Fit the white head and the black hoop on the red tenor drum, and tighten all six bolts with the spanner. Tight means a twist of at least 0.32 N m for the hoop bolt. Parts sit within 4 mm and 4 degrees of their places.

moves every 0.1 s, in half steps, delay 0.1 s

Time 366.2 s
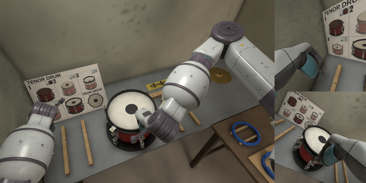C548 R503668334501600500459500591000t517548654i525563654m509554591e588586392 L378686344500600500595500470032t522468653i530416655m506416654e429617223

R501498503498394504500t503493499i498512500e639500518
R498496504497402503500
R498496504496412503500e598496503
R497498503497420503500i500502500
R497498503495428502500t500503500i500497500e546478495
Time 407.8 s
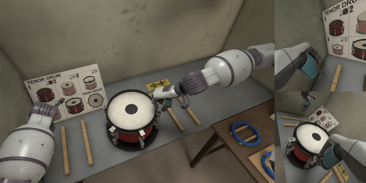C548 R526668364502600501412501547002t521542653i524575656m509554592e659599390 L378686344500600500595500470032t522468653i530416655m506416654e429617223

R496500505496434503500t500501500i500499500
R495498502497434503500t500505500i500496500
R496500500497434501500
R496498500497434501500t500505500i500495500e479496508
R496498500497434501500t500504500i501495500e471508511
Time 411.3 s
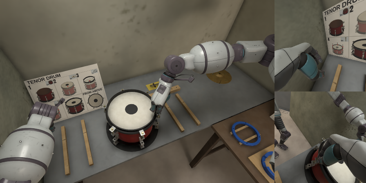C548 R525671363502600501431502427000t520549654i525564655m509554592e650600393 L378686344500600500595500470032t522468653i530416655m506416654e429618223

R501516503498572504500e550496483
R501516503499568502500e535498487
R502516501499566502500e527506490
R502516501499566502500e519516493
R502516501500566500500
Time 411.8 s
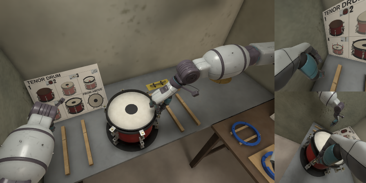C548 R525671363501600500401501483000t520549654i525564655m509554592e661598389 L378686344500600500595500470032t522468653i530416655m506416654e429617223

R502516501502568501500
R502516501502570501500
R502516501502576501500
R502516501500584500500e442510520
R500516500501590498500e415506527
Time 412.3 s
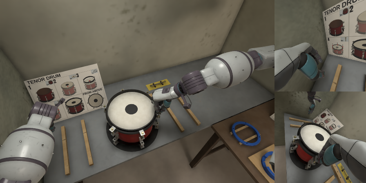C548 R526671363500600499410500544000t519549654i525565655m509554592e658602390 L378686344500600500595500470032t522468653i530416655m506416654e429618223

R500516500501598498500e390512528
R500516500501606498500e367516526
R500516500502612496500e351520521
R501516498503614495500t503515496i502487496m500500499e348526513
R498504499503582495500t503510497i501491497m500499496e389506506
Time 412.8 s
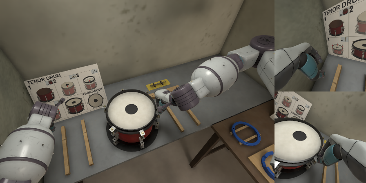C548 R526671364498600498478502598000t519549654i525565655m509554592e632604396 L378686344500600500595500470032t522468653i530416655m506416654e429617223

R498490499t503502499i500501500m500500498e444472503
R499486502503482497500i500501500e503448499
R502486501503442499500m500500502e553454496
R504488500501422498500m500500502e587472494
R504496500500410500500t501502500i499503501m500500502e616492488
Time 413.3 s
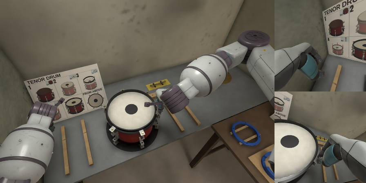C548 R526669364499600500502500600000t520548654i525563655m509554590e624597397 L377686344500600500595500470032t522468653i530416655m506416654e429617223

R500496504499400502500t501498500i498509502
R500496504499400502500t501494500i498513502m500500501
R501500503498406504500t501493499i499509499m500500501e615504472
R498496504498410504500i499508499
R496496503496418503500
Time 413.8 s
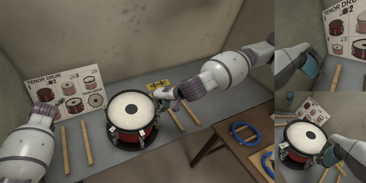C548 R526668364502600501423501563000t521543654i524572657m509554592e652596392 L378686344500600500595500470032t522468653i530416655m506416654e429617223

R497496503497426503500e545490483
R497498503497432503500i500501500
R496498503496434503500t500502500i500498500
R497498503497436503500t500504500i500495500e503492499
R495498502497436501500
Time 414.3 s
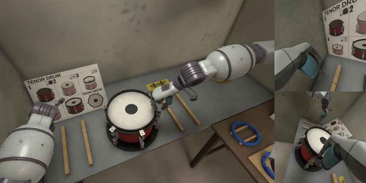C548 R526667364501600501400501501003t521541653i524576655m509554593e662595389 L378686344500600500595500470032t522468653i530416655m506416654e429618223

R493496501497436501500t501504500i501495500
R494498499497434501500t501503500i501495500e473522512
R496500500498428499500t500503500i501495500
R496500498498424499500t500503500i501495500
R493498497498418499500t500503501
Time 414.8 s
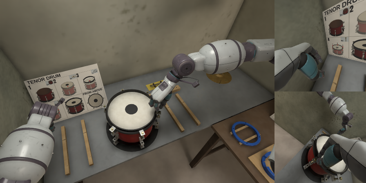C548 R525667364500600501417501445000t522547653i525568655m509554593e656597391 L378686344500600500595500470032t522468653i530416655m506416654e429618223

R492498494498404499500t500503500e406510522
R493498490499390497500t500501500i500498499e382504522
R494498489499382497500t500504498i500495498m500500499e374502519
R495498487499380497500t501509497i501490497m500500497e371502513
R497498488502382496500t501513496i502487496m500499496e374486505
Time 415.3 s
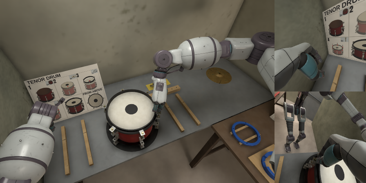C548 R524667363499600500480500402000t522548654i525566655m509554593e632599396 L378686344500600500595500470032t522468653i530416655m506416654e429617223

R501494489502388496500m500500496e384476499
R502496490502422496500t501511497i502489496m500500496e422484497
R500498496502466496500t501507498i501495498m500500496
Rt500504499i500499500m500500497
Rt501504499i500501500m500500501
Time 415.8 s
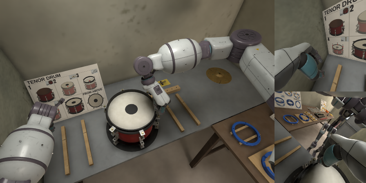C548 R524666360499600500562501422000t521548654i526562654m509554587e611597396 L378686344500600500595500470032t522468653i530416655m506416654e429617223

Rm500500503
Ri500499500m500500505
R501500498
R507510503m500500503
R516524512t501508498i501496499
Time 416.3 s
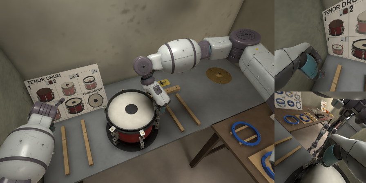C548 R524666361500600501562500422000t521548654i525564655m509554590e610596396 L378686344500600500595500470032t522468653i530416655m506416654e429617223

R516532512500504500500t501509498i501494498m500500498
R507530508500512500500m500500497
R499520502500544500500t501507498m500500496e537508502
R498518499500586500500t502510497i502490497m500500496e572506501
R497516501499612502500t502511496i502489496m500500496e605508498
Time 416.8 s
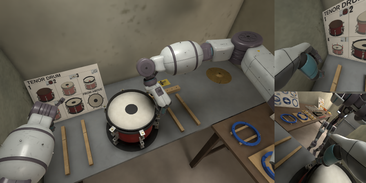C548 R526671362500600501551501414000t521550653i525565655m509554588e616599397 L378686344500600500595500470032t522468653i530416655m506416654e429617223

R498516504499620502500m500500496e621510492
R498516504497618503500t501507498i500493498m500501497e621508486
R498516504497614503500t502512496i501488496m500501497e615500481
R498516504498604504500e600498478
R498516504498588504500m500501497e584498480
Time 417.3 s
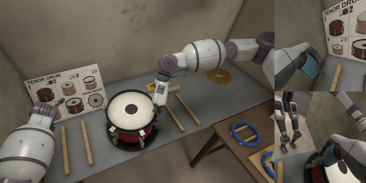C548 R526671362502600501462502407000t521550653i525565655m509555583e643598395 L378686344500600500595500470032t522468653i530416655m506416654e429617223

R500516504498578504500t502506498i501495498m500500499e568496481
R500516504498572504500t502505499i501497499m500500503e554496483
R501516503500568504500t501503500i500499500m500499506e543498484
R501516503501566503500t501504499i500499500m500499507e532498488
R501516503499564502500t501503499i499500500m500499506e524508491
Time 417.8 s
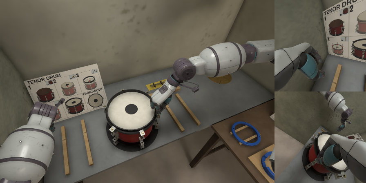C548 R525671363501600500407501463000t520548654i526563655m509555584e658596390 L378686344500600500595500470032t522468653i530416655m506416654e429618223

R501516503499564502500t501505499i500498499m500500505e518516495
R501516503500566500500t502510497i501492497m500500501
R501516503502566501500t503514496i502487496m500500496
R501516503502568501500
R501516503502574501500
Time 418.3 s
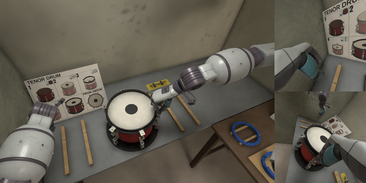C548 R526671363500600499402501521000t519550653i525565655m509554589e661598389 L378686344500600500595500470032t522468653i530416655m506416654e429617223

R501516503500584500500t503512496i502488496m500500496e440508521
R501516503501590498500t503510497i502490497m500500496e413504526
R501516503501598498500t503507498i501493498e388506527
R501516503502606496500t503505499i501496499m500501500e364512527
R502516501502614496500t502504499i500497499m500500504e347514521
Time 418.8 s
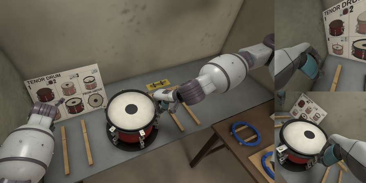C548 R526671363499600498443501582000t519550653i525564655m509554582e645599394 L378686344500600500595500470032t522468653i530416655m506416654e429617223

R501514498503614495500t502506499i500495499m500500505e350518514
R500502500503578495500e396500505
R500490500503528495500m500500503e453472500
R502486501503464497500t504509497i502490497m500500499e525460498
R502484501501416498500t503509497i502491497m500501498e593468495
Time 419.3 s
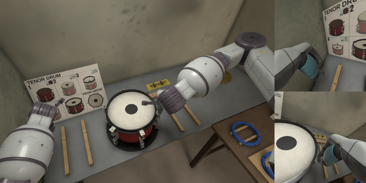C548 R526670364499600499513501599000t519550654i525565655m509554587e619599397 L378687344500600500595500470032t522468653i530416655m506416654e429618223

R504488500500394500500t502506498i501494498m500500499e634486487
R504492502499390502500t502498499i499503500m500500503e643496478
R503500503499396502500t502493500i498512502m500500507e638508474
R497498505498406504500t502493500i499507500
R497496505498412504500i498511500e592500472
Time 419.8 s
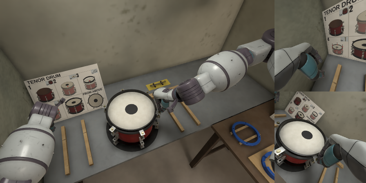C548 R527668364502600500434501575000t520546653i525564655m509554589e647595394 L378686344500600500595500470032t522468653i530416655m506416654e429618223

R499500502498420504500t500497500i499508499
R498498504497428505500i499506500
R496498503496432503500e529488489
R496498503497434501500t500503500i500499500
R495498502497434501500t500506500i501495500
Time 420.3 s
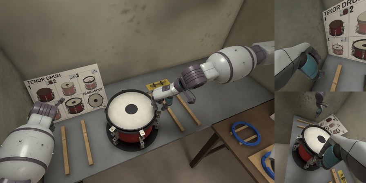C548 R526668364501600501401501515003t521541653i524575655m509555592e661594389 L378686344500600500595500470032t522468653i530416655m506416654e429617223

R495500502497436501500t500506500
R495498502497436501500t500506500i501495500
R496498500497434501500t500505500i500495500e471518511
R495498497497430501500t500505500i500495500
R495500497498424499500t500502499i500498499
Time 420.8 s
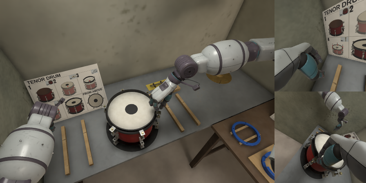C548 R525667365500600501410501457000t521548654i525569655m509555592e658595390 L378686344500600500595500470032t522468653i530416655m506416654e429617223

R495500497498418499500t500507498i501493498m500500499
R492498494499406497500t501512496i502488496m500499496e408508523
R491498491499392497500t501513496i502486496e385502524
R492496490499382497500m500500496e372502520
R494496489499380497500m500500496e366500513
